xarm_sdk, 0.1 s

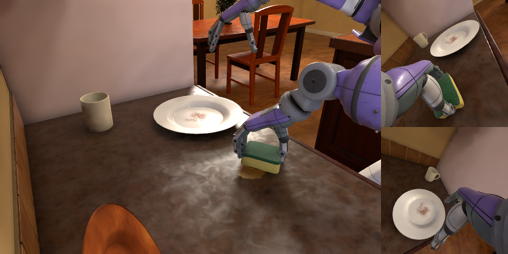R 510 90 209, 0 0 -100, 100 0 0, 96, tips 15 -12 123, 21 106 124, 4 106 125, -13 107 122. L 405 319 21, -1 0 -100, -96 27 1, 74, tips 15 -2 124, 21 -91 125, 4 -91 125, -13 -87 121. Camera 410 897 398, 24 -85 -48, -97 -26 -3
right.set_servo_cartesian([509.9, 90.1, 209.0, 180.0, 0.0, 90.0])
right.set_gripper_position(850)
right.move_thumb(14.9, -12.0, 123.1)
right.move_index(21.1, 105.6, 124.2)
right.move_middle(3.9, 106.3, 125.3)
right.move_ring(-12.6, 106.7, 121.6)
left.set_servo_cartesian([405.0, 319.4, 20.9, 179.5, 0.0, -105.5])
left.set_gripper_position(657)
left.move_thumb(15.2, -1.5, 123.8)
left.move_index(20.6, -90.7, 124.9)
left.move_middle(3.8, -90.6, 125.1)
left.move_ring(-12.9, -87.1, 121.3)

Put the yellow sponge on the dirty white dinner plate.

right.set_servo_cartesian([510.4, 90.1, 208.8, 180.0, 0.0, 90.0])
left.set_servo_cartesian([429.6, 322.2, 19.9, 179.5, -0.1, -105.4])
left.set_gripper_position(528)
left.move_thumb(15.1, -6.5, 123.8)
left.move_index(20.7, -89.0, 125.0)
left.move_middle(3.9, -89.5, 125.2)
left.move_ring(-12.7, -84.3, 121.3)
